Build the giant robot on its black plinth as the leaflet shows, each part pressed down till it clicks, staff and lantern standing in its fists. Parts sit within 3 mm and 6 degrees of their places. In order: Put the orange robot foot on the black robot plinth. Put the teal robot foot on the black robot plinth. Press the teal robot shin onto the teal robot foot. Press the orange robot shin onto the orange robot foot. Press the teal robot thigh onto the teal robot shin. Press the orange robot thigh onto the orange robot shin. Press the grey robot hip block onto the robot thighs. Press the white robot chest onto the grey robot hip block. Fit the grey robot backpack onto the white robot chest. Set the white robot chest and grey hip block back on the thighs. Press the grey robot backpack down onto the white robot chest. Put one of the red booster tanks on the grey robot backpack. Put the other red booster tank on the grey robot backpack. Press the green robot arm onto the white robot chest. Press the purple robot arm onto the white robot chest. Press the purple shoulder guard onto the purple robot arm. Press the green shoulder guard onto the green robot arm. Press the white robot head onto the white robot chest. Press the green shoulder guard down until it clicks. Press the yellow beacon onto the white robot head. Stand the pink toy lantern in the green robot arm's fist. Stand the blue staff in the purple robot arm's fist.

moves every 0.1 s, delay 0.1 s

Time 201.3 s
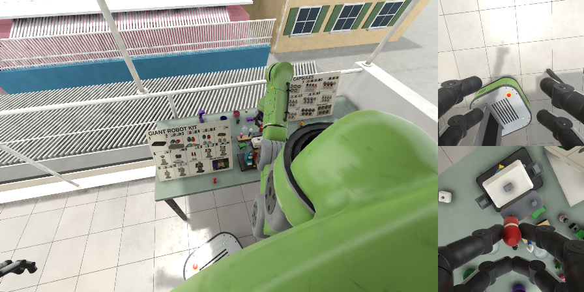C555 R555645388500600500405500532010t518488646i518514646m482506643r482496643e543604315 L352657237501600500494500600057t519536647i518463646m482463647r482536647e425614224

hold
hold
hold
R501501498
R502504497500500502500
R502507497
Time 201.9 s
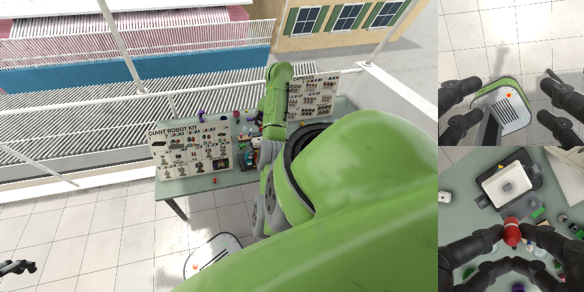C555 R555645388499600500405499532010t518488646i518514646m482506643r482496643e543605315 L352657237501600500494500600057t519536647i518463646m482463647r482536647e425614224

R501510498
R500511499t501521490i499468483
R500509499
R500507499
R500509498
